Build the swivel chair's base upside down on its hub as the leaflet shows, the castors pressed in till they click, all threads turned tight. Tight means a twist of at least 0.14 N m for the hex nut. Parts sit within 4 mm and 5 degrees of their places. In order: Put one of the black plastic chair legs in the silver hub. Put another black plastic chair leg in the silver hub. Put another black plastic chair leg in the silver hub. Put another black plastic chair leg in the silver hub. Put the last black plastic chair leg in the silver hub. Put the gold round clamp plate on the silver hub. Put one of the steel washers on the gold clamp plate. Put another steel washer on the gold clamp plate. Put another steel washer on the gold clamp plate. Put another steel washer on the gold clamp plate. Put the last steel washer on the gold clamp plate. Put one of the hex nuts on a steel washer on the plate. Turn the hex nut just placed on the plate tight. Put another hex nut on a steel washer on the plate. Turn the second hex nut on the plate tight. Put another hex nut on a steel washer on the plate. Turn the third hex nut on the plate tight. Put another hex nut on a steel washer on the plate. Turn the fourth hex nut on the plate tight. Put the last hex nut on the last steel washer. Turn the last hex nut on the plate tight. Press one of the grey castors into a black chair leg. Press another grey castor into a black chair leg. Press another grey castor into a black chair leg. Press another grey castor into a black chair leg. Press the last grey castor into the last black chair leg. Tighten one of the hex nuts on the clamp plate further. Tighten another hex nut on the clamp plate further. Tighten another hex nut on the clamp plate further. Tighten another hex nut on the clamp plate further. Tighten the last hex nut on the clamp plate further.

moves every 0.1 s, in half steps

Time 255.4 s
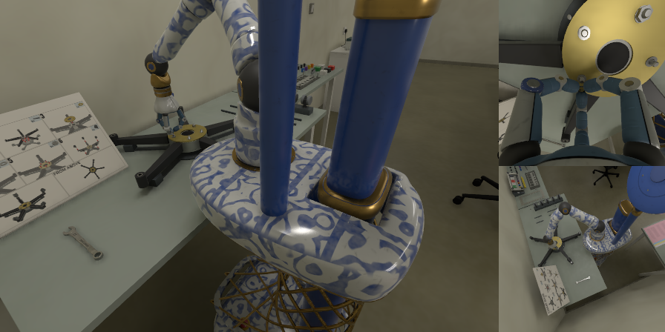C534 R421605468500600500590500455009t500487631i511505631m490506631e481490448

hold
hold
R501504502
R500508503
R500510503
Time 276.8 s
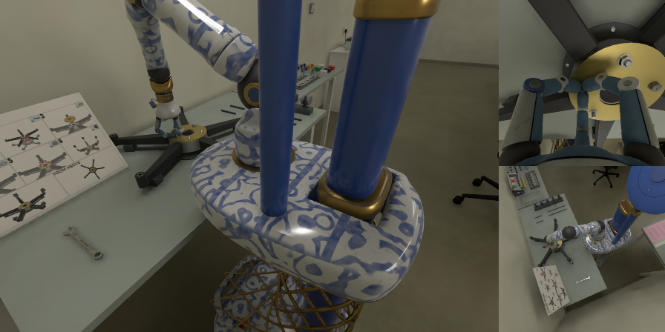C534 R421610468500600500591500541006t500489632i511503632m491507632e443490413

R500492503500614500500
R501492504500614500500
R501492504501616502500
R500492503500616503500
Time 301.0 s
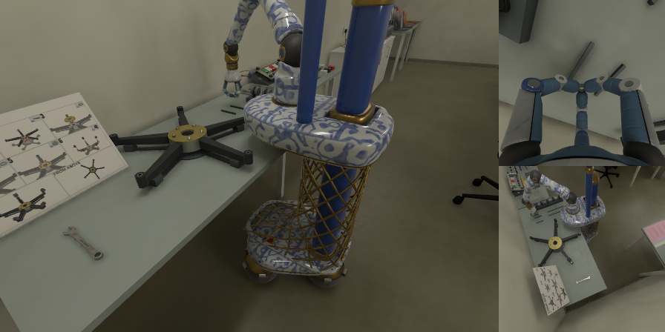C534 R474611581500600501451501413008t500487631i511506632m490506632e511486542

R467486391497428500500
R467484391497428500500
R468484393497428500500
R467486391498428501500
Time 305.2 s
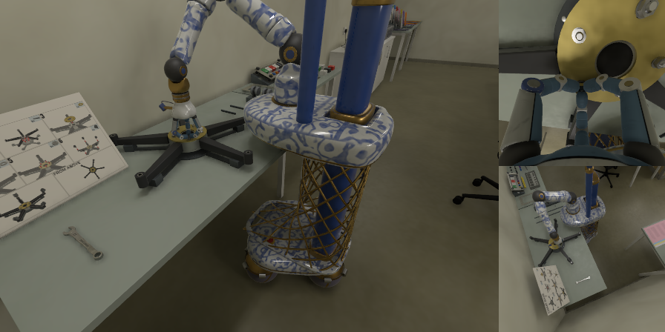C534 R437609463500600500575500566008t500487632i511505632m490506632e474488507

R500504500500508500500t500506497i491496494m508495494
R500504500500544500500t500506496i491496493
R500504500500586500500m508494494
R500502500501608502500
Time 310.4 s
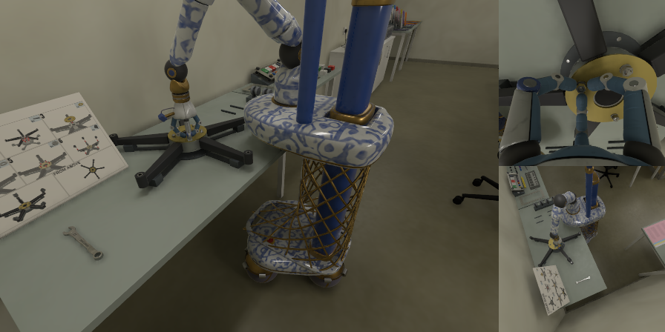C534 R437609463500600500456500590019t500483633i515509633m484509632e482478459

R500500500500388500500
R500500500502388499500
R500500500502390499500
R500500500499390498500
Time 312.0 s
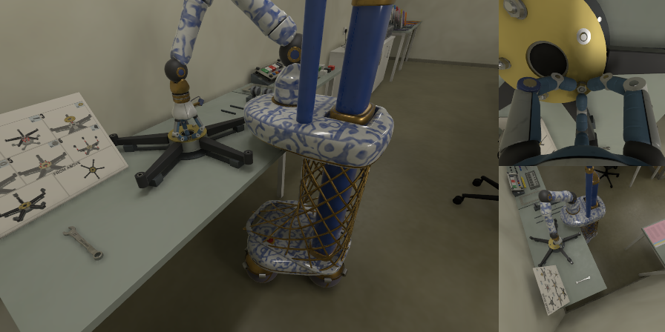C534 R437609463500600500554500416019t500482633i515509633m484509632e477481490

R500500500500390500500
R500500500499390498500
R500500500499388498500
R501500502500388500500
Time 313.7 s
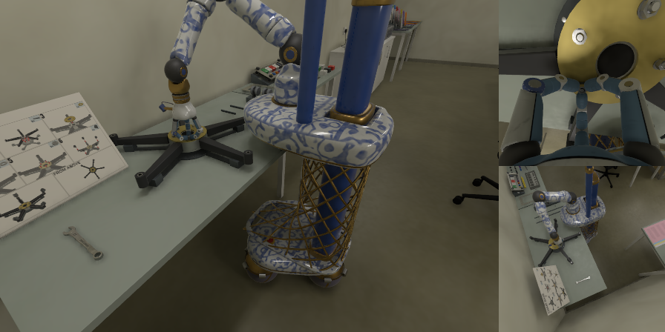C534 R437609463500600500575500566010t500487633i511506633m488507633e474489506

Rt500509493i487493489m512493490
Rt500518486i477487477m521488478
R502498499500508500500t500517487m521488479
R502498499500544500500m520488481
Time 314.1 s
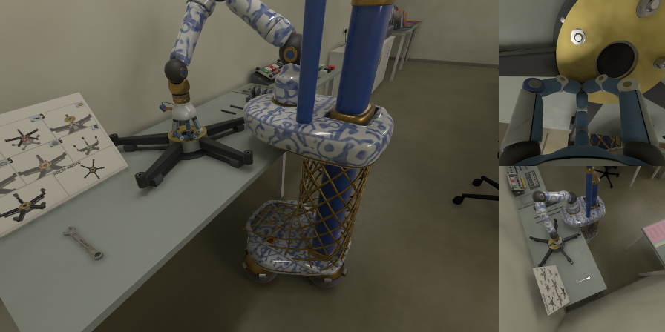C534 R437610463500600500579500562006t500489631i510505631m490506631e474489506

R502496499500586500500t500515489i479488480
R500496500500608500500t500518487i476487477m522487479
R500496500500612500500t500520485i474485473m524486475
R500496500501610502500t500521482i472484469m526484471
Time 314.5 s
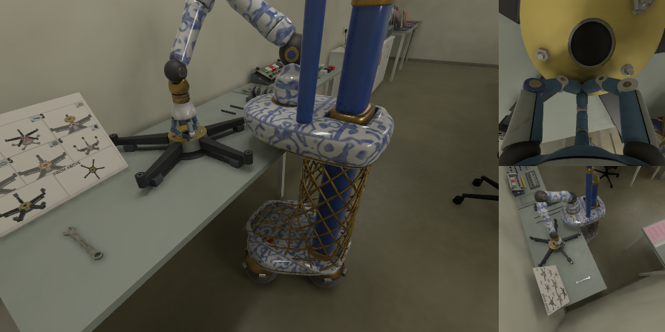C534 R437610463500600500600500500006t500489631i510505631m490506631e475485500

R500496500501612502500t500521482m526484470
R500496500500612500500
R500496500500612500500
R500494500501612502500
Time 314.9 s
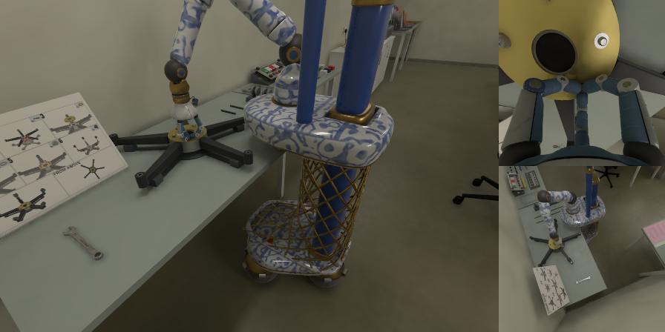C534 R437610463500600500561500421006t500490631i509505631m490506631e476482492

R500494500501612502500
R500494500500610500500
R500494500500610500500
R500494500500610500500
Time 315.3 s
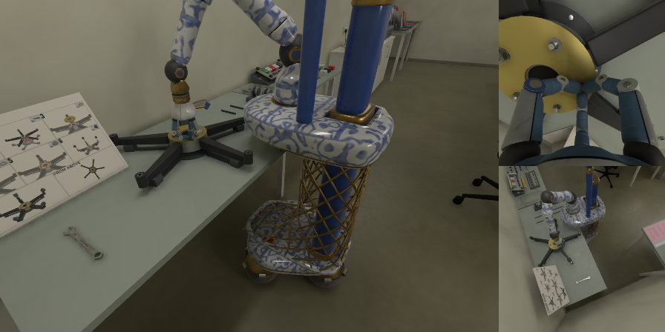C534 R437610463500600500495500400006t500490631i510505631m490506631e477479484

R500494500500612500500
R498494501500612503500
R498494501501612502500
R498494501500610500500
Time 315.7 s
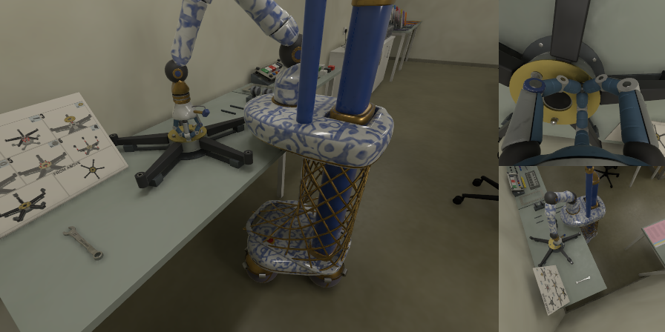C534 R437610463500600500424500435006t500490631i510505631m491506631e479478476

R498494501498610501500
R498494501500612503500
R498494501500612500500
R498492501500610500500
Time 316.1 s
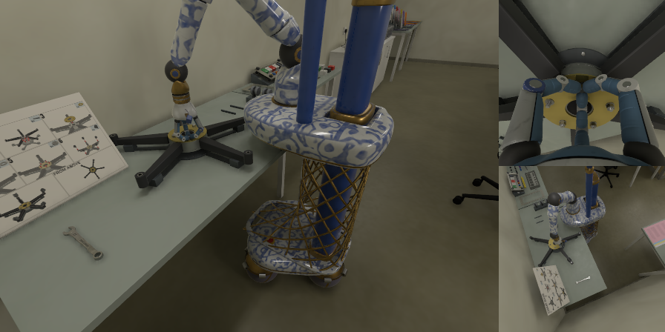C534 R437610463500600500401500510005t500490631i510505631m490506631e480478469

R498492501500610500500
R498492501501610502500
R498492501501612502500
R500492503500612500500
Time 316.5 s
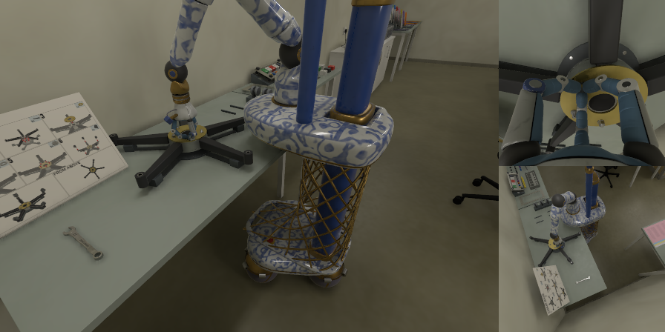C534 R437610462500600500447500585005t500489631i509505632m490506632e482479461

R500492503498610501500m527484468
R500492503500610500500e511506457
R500492503500610500500
R498492501501612502500
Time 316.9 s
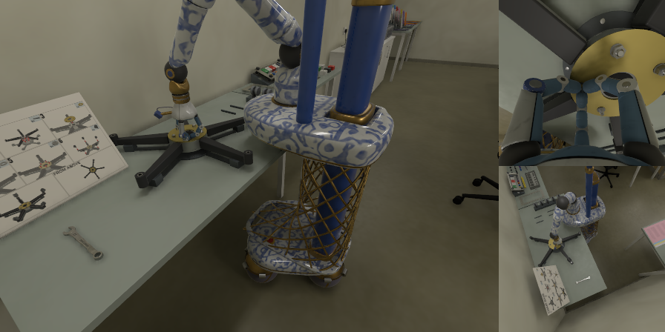C534 R437610463500600499525500597005t500490631i509505632m490506632e483480453

R500492503501612502500
R500492503500612500500
R498492501500610500500
R498492501500610500500
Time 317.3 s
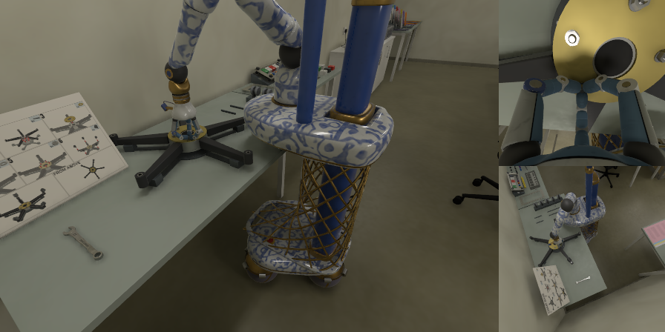C534 R437610463500600500587500549005t500490631i509505632m490506632e485483445

R498492501500612500500
R498492501500612500500
R500492500500604500500t500516487i478487478m522486477
R500492500500570500500t500506496i491494494m509494494
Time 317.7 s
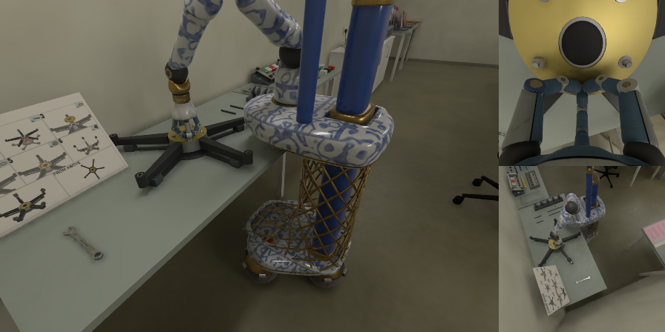C534 R437610463500600500597500475006t500490632i510506632m490506632e487487438

R498492501500524500500t500499500i499500500m500499500
R498492501502464499500t500499499i500500499m499500499
R501496502502414499500t500498499i500500498m499500498
R501502502500390497500t500497500i500500498m498501499e490484531
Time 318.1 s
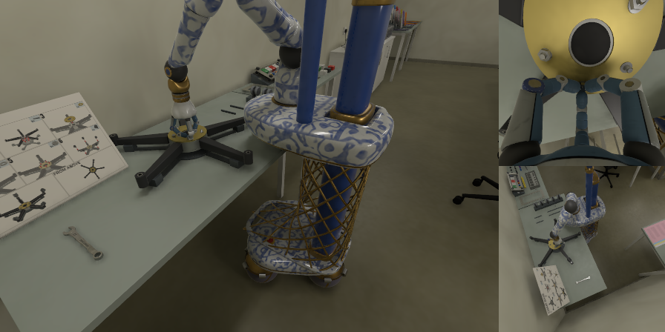C534 R437609463499600500600501508010t500488631i511507632m488507632e487486439

R501502502500386497500t500494500i504502499m496503500
R501502502502386499500t500495501i505502500m496503500
R503500500500388500500m496503501
R503500500500388500500m499501501
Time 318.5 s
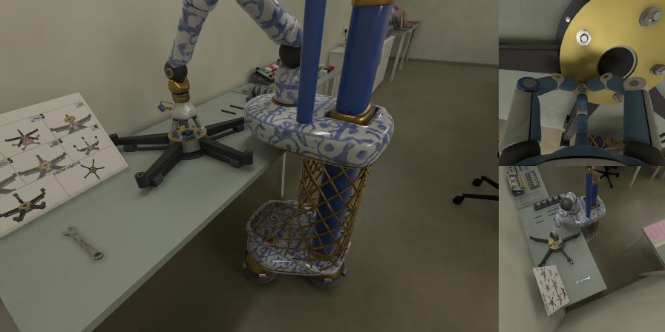C534 R437609463500600500562500579020t500483632i515509632m484510632e485482447

R500498500500388500500
R500500500499388498500m501499500
R500498500499388498500
R501500502500390500500
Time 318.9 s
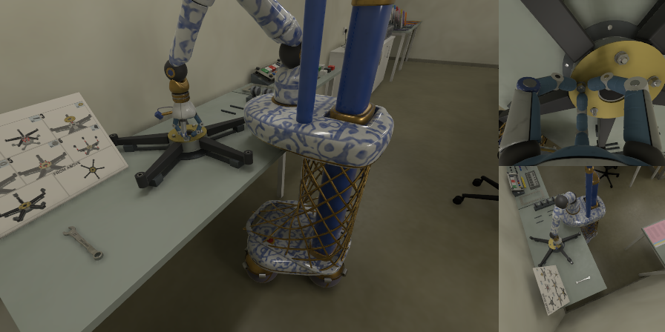C534 R437609463500600500485500599020t500482632i516509632m484509633e483479455

R500500500500390500500
R500500500502388499500
R500498500502388499500
R501498502500390500500
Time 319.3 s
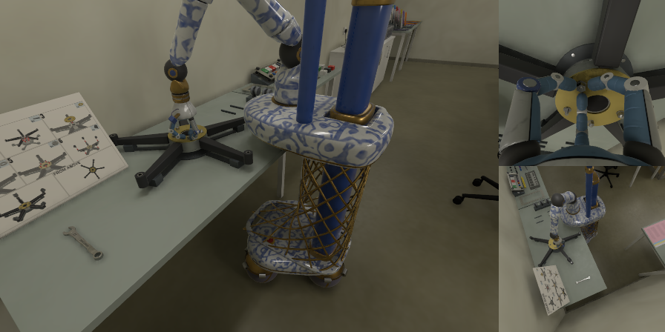C534 R437609463500600501424500565020t500482632i516509632m485509633e482478463

R501500502499390498500
R500500500499388498500
R500500500500388500500
R500498500500388500500
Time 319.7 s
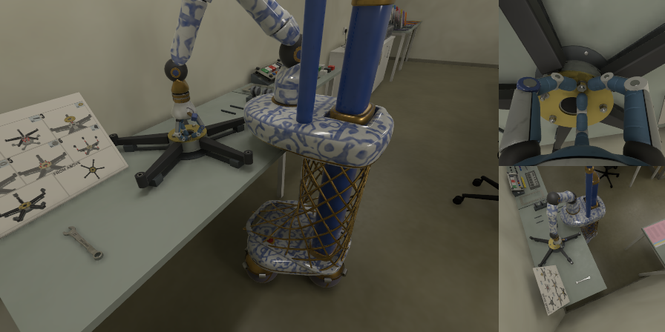C534 R437609463500600500402500479020t500482632i516509632m485509633e480477471

R500500500500390500500
R500500500500390500500
R500500500502388499500e495504528
R502500499502388499500
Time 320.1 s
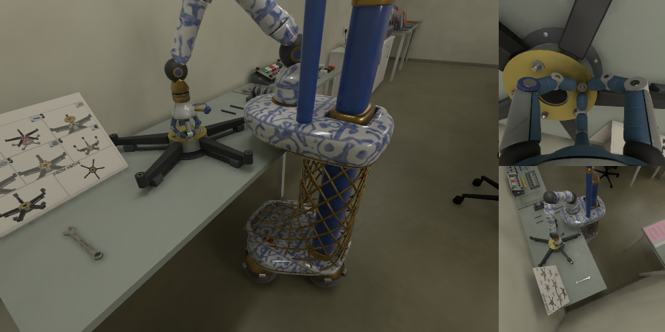C534 R437609463500600500448500415020t500482632i516509632m485509633e479478478

R502500499500388497500
R501500502499390498500
R500500500500390500500
R502500499500388500500
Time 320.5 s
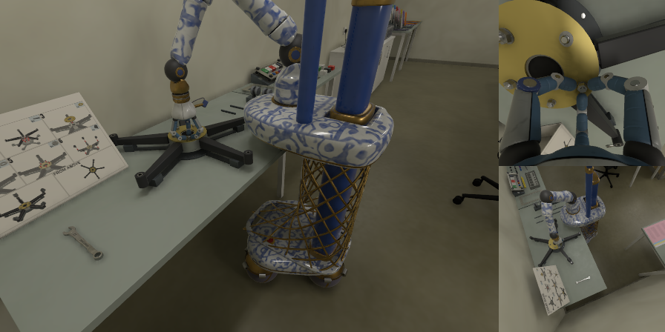C534 R437609463500600500516500401020t500482632i516509632m485509633e477479486

R502500499500388500500
R501500502499388498500
R501500502499390498500
R500500500500390500500
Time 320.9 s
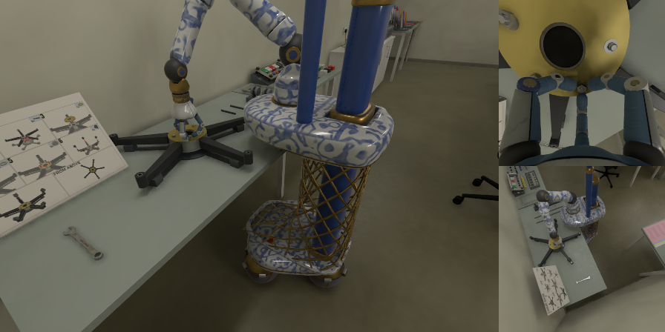C534 R437609463500600500588500453020t500482632i516509632m485509633e476482495

R500500500500388500500
R500500500500388500500
R500500500500388500500e495518531
R502500499500390500500
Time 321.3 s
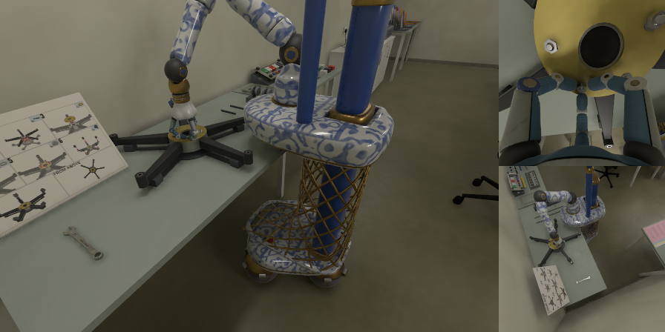C534 R437609463500600500595500532020t500482632i516509632m485509633e475486502

R502500499500396500500
R501500502500434500500
R500500500500474500500
hold
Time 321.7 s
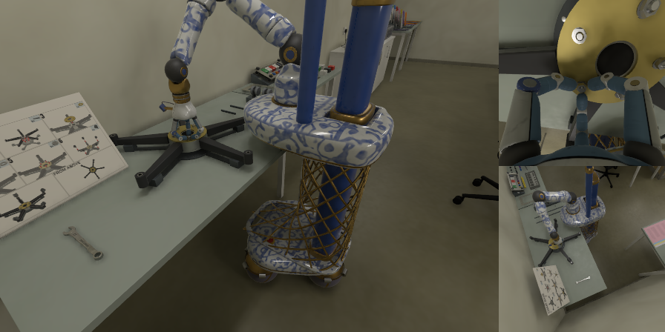C534 R437609463500600500575500566020t500482632i516509632m485509633e474489506

R500500500
Rt500502500i498499500m503498500
R500500500t500505500i496498500m504497500
R499500498500508500500m504497500
R499500498500546500500t500504500i496498500m505497500
